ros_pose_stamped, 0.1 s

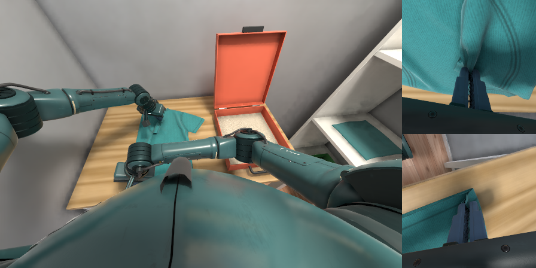R 287 221 30, 0 45 -89, 0 89 45, 5. L 613 141 28, 33 -11 -94, 34 94 1, 4. Base. Camera 103 -10 533, 60 -8 -80, -13 -99 0
right_pose: {position: {x: 0.2873, y: 0.2207, z: 0.0303}, orientation: {x: 0.001, y: -0.972, z: -0.233, w: 0.001}}
right_gripper: {position: 0.0045}
left_pose: {position: {x: 0.6128, y: 0.1412, z: 0.0277}, orientation: {x: 0.171, y: 0.969, z: -0.028, w: 0.175}}
left_gripper: {position: 0.0040}
base: {forward: 0.0000, left: 0.0000, turn_left: 0.000}

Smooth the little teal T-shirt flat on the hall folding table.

right_pose: {position: {x: 0.2871, y: 0.2200, z: 0.0285}, orientation: {x: 0.002, y: -0.976, z: -0.220, w: -0.002}}
right_gripper: {position: 0.0060}
left_pose: {position: {x: 0.6138, y: 0.1409, z: 0.0268}, orientation: {x: 0.173, y: 0.969, z: -0.019, w: 0.174}}
left_gripper: {position: 0.0061}
